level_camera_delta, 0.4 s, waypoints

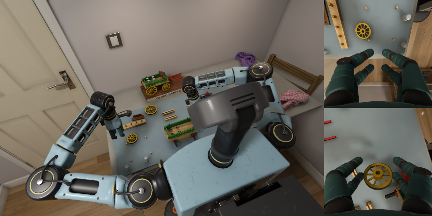R 165 735 622, 34 94 -2, -5 -1 -100, 58, tips 19 -37 131, 19 37 131, -19 38 131, -19 -38 131. L -265 644 439, 0 100 0, 31 0 -95, 15, tips 19 15 131, 19 -16 131, -19 -16 131, -19 16 131. Base. Camera 1629, -6 74 67, 100 8 0

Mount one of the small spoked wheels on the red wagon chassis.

R461499508493425528501i500500500m500491500r500510499 L500500500t500501500m500500500r500500500 B500500500
